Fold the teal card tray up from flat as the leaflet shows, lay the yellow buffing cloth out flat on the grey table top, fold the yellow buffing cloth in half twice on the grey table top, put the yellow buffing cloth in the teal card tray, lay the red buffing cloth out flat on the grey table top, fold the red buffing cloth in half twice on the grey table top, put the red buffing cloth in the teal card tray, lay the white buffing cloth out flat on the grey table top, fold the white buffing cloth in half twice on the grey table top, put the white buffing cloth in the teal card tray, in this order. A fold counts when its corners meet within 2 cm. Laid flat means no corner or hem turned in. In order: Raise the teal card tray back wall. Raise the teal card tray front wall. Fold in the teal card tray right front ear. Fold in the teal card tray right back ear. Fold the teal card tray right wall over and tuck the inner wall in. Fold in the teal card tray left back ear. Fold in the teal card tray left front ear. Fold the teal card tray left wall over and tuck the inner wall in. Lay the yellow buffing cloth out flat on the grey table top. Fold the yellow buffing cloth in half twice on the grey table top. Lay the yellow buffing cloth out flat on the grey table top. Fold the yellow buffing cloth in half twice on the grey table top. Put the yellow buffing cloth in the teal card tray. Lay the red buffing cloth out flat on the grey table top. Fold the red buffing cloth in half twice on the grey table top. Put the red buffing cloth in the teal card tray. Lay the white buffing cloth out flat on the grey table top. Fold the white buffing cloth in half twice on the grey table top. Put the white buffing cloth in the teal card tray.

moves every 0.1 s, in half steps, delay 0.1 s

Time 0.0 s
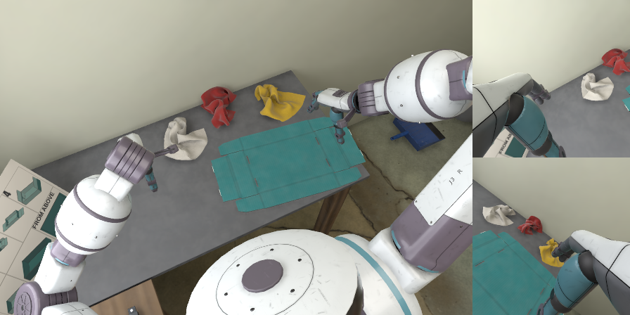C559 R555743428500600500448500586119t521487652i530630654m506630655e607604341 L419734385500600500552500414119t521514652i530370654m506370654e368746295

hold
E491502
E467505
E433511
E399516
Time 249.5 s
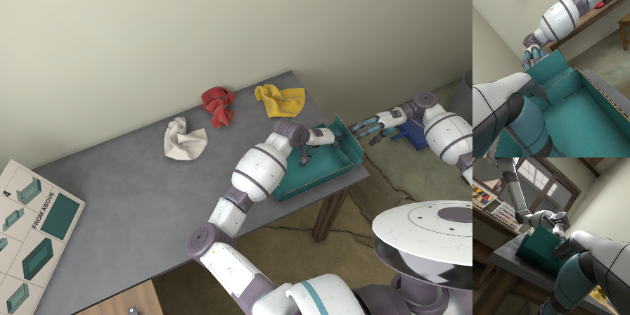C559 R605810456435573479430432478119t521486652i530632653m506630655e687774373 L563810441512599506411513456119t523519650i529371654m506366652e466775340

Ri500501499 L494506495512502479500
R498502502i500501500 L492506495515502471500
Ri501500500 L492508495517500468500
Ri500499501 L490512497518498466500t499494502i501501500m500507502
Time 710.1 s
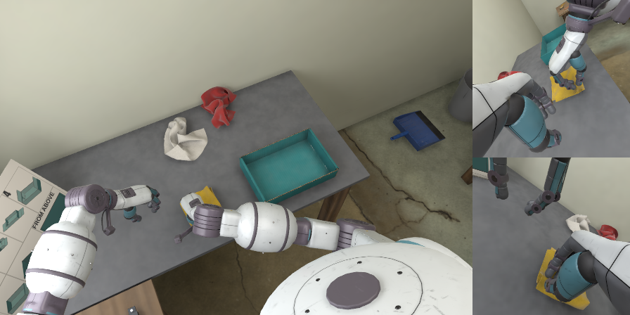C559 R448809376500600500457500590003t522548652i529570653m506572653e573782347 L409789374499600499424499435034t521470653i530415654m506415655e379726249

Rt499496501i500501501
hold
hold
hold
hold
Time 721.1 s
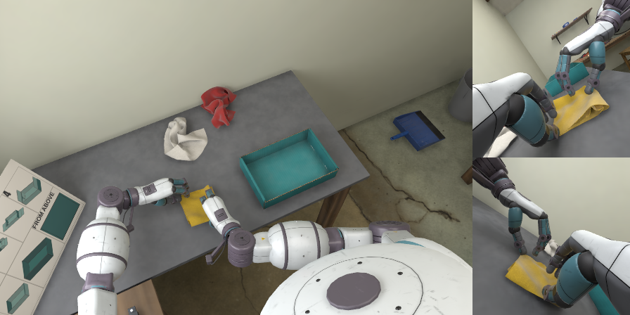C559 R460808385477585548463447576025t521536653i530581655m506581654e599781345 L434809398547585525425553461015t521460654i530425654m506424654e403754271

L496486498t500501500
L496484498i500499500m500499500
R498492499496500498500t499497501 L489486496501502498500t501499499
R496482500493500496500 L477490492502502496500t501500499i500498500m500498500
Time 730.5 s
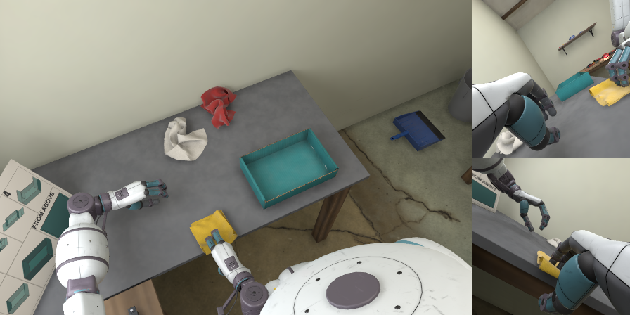C559 R466817350469580551465440573059t521518653i530598654m506599654e606788328 L416801393556578529431563464024t521464653i530420654m506419654e400751270

R502508492519502506500t500506500i499496500m500499500
R502508492517502507500t500501500i500499500
R502506492515502506500t500499500m500498500
R504506493514502503500
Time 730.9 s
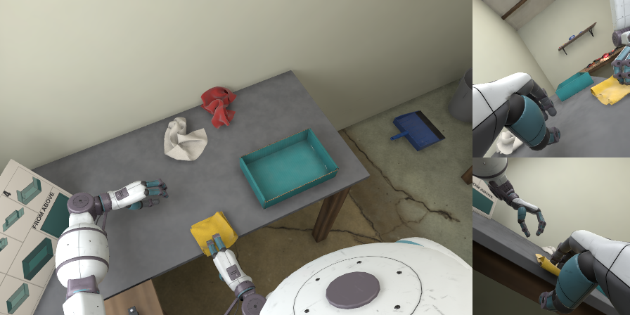C559 R467818349467571562470430564055t522522653i530596655m506598654e605789326 L416801393556578529431563464024t521464653i530420654m506419654e400751270

R504506493512502502500m500499500
R501506494510502503500
R501504494508502502500
R502502496504502500500
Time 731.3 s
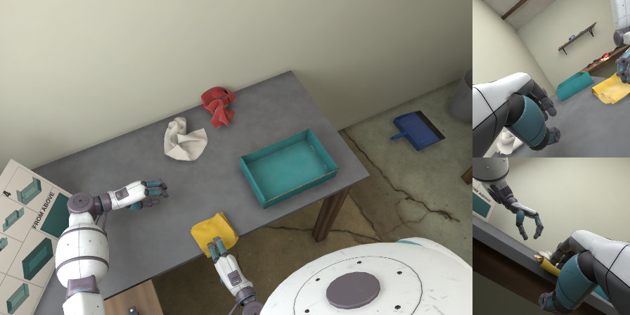C559 R467819348466565568472424559056t521520653i530596655m506597655e605790324 L416801393556578529431563464024t521464653i530420654m506419654e400751270

hold
hold
R497500501 L521500482498500504500m500501500
L543500462496500507500t500499500e482508438
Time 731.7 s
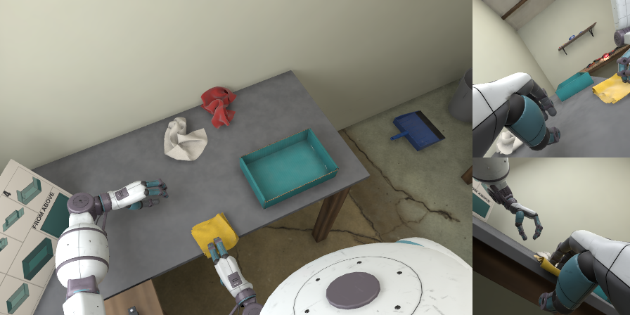C559 R467819348467564569472423558056t521520653i530597655m506597655e604790323 L418801392555579528430562464024t521464653i530420654m506419654e399751268

L554498452t500498500
Rm500499500 L552494451500500504500t501494499i500503499m500501499
L553500453498500504500t500499500i500501500m500501500
L552500455498500504500t500499500e487502440
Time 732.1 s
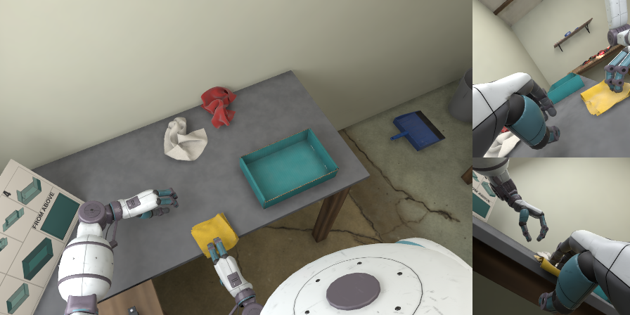C559 R467819347467564569472423558056t521520653i530596655m506597655e604790323 L427801383551581527428558463019t522461653i530421654m506421654e396753256

L552500455498500504500t500502501i500498501
L550500454
Ri499500500 L549504460497500501500t500498500i500501500m500501500
L545508468t500499500i500501500e497500469
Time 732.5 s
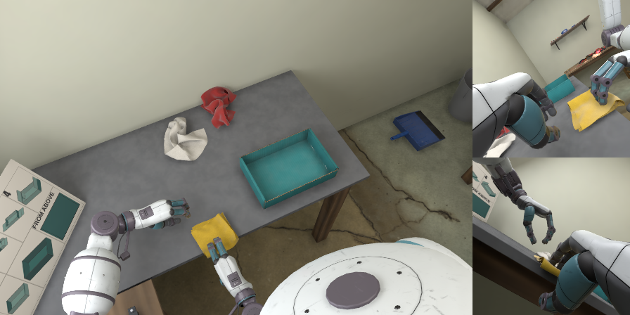C559 R467819347467564569472423558056t521520653i530596655m506596655e604790324 L438801373549583526426556461021t522462653i530420655m506421654e394754244

L541510475499500502500t500498500
L538512475499502502500t500495499i500503500m500501500
Ri501500500 L539512474499502502500t499500500i500502500m500501500
L537512474499500502500t500502500
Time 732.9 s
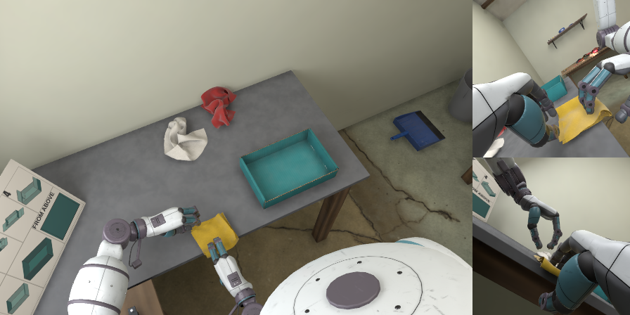C559 R467819347467564569472423558056t521520653i529597655m506596655e604790323 L447803368548584525425554461015t522458653i530422655m506422654e394754239

L526512482
L511512492
R499498502 L505514496
R499496502 L504514497
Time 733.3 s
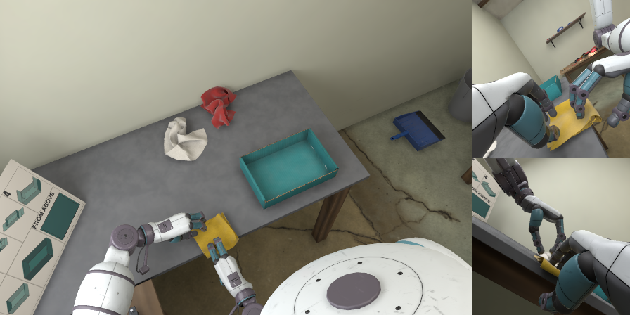C559 R467819347467564569472423558056t521520653i530597655m506596655e604790323 L451806364547585525425553461018t522461653i530423655m506423654e394755235

R500492500 L503508499
R500492500 L500504500
L500504500
hold
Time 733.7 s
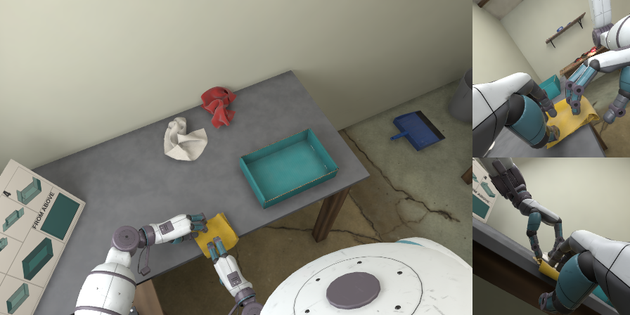C559 R467818348467564569472423558056t521520653i530597655m506596655e604790324 L451808364547585525425553461018t522461653i530423655m506423654e395756235

hold
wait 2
L498502499499500502500
hold
L498500504
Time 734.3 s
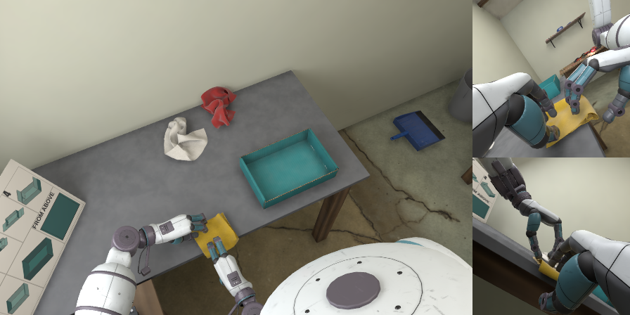C559 R467818348467564569472423558056t521520653i530597655m506596655e604790324 L451808364547585524425553461018t522461653i530423655m506423654e395756235

L499500506
L501500507
L499500506
L499500506
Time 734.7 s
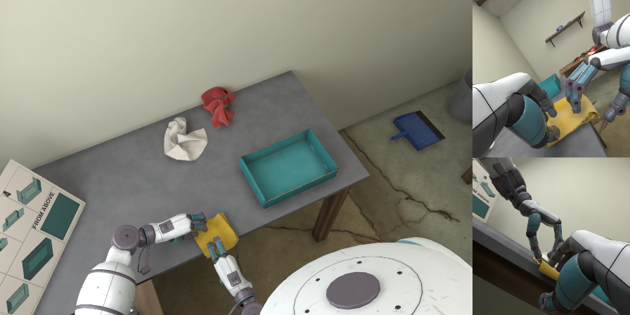C559 R467818348467564569472423558056t521520653i530597655m506596655e604790324 L451808365547585524425553461018t522461653i530423655m506423654e395756236

L499500506
L499500506
L499500506
hold
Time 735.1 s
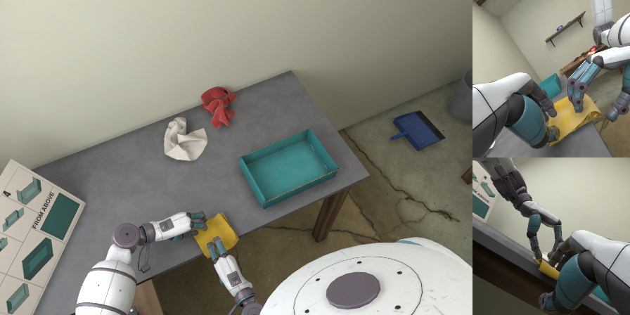C559 R467818348467564569472423558056t521520653i530597655m506596655e604790324 L451808366546585524425552461018t522461653i530423655m506423654e396756238

hold
hold
L498500499
L498502499501498498500
L499502502
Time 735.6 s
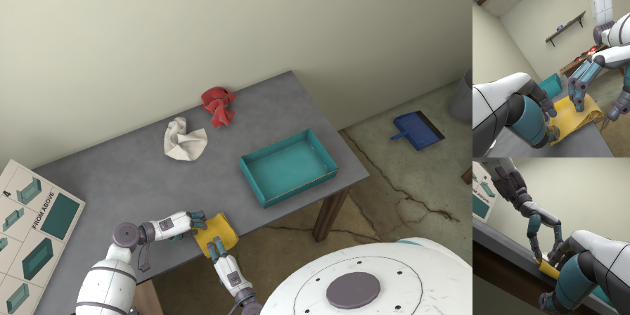C559 R467818348467564569472423558056t521520653i530597655m506596655e604790324 L451808367547585525425553461018t522461653i530423655m506423654e396756238

L501502503
L499500506e496494507
L499500506
L497500505
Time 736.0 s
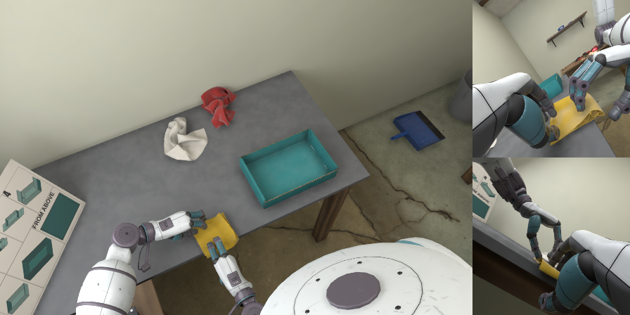C559 R467818348467564569472423558056t521520653i530597655m506596655e604790324 L450808368547585525425553460018t522461653i530423655m506423654e396756238

L498502504
L497500505
L499500506
Lt499500500
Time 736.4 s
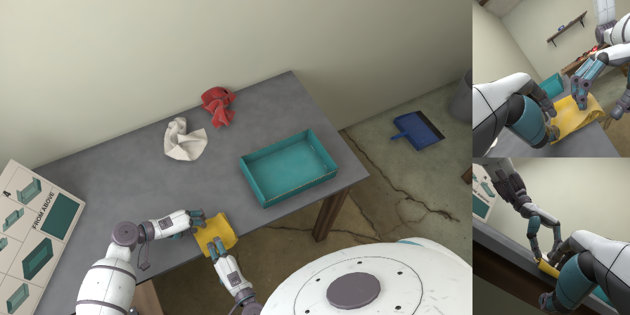C559 R467818348467564569472423558056t521520653i530597655m506596655e604790324 L450808369547585525425553460018t522461653i530423655m506423654e396756239

L499500502
hold
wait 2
R497500505t500498500i500501500m500502500 L498492499
R495500509 L497484496500502500500
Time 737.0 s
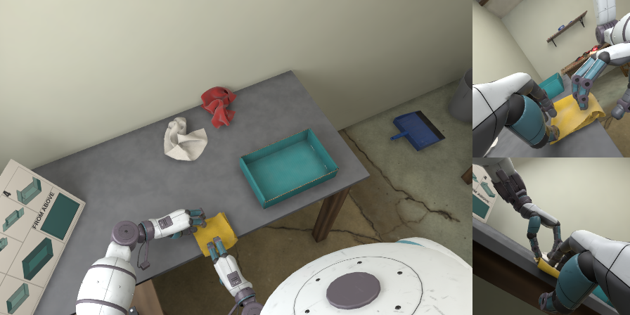C559 R467818348467564569472423558056t521520653i530597655m506596655e604790324 L450808369547585525425553460017t521461653i530423655m506423654e396756239

R494498511t500497500i500502500m500503500 L497480496
R495498509i500502500 L495484497t500501500
R497502505 L482486499
R499506502 L468488501i500499500m500499500
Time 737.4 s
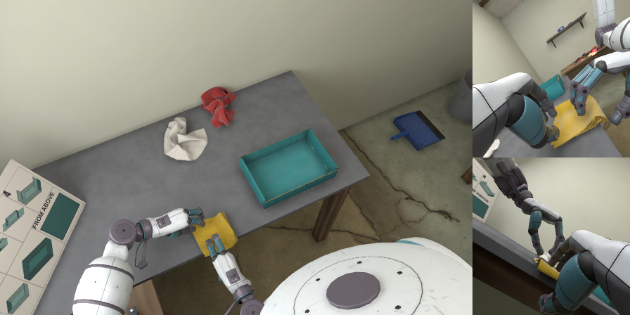C559 R466818350467564569472423558061t521517653i530599655m506599655e603790324 L448804368547585525425553461018t521461653i530423655m506423654e394755239

R500508500e497500505 L458490502501500498500
R500508500 L457490504t500501500i500499500m500499500
R502508501 L457490504i500499500
R500506500 L457488504t500502500i500499500m500499500
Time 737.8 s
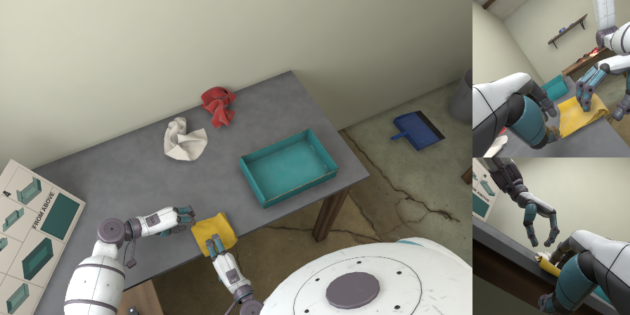C559 R466819350467564569472423558062t521517653i530599655m506599655e603790325 L441802369548584525425554461020t521462653i530422655m506422654e393754239

R500504500 L458490502501500498500i500499500e492486507
L458490502i500499500m500498500
R502500496 L458490502i500499500m500499500
R503500495 L461492501t501501500i500499500m500499500
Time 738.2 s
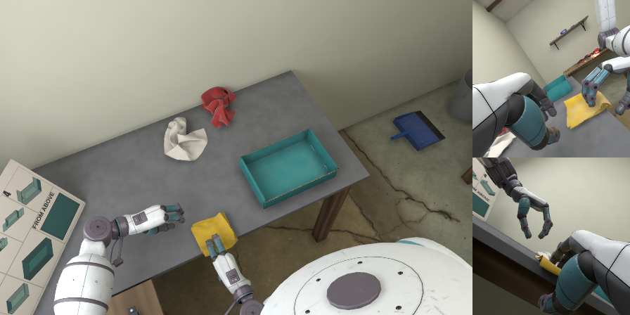C559 R466820350467564569472423558062t521517653i530599655m506599655e603789325 L431800369549584526426555461023t521464653i530421655m506420654e392751240

R504500493 L461490501501500498500i500499500
R504500493 L460490503
R502502492 L474492502
R501500494
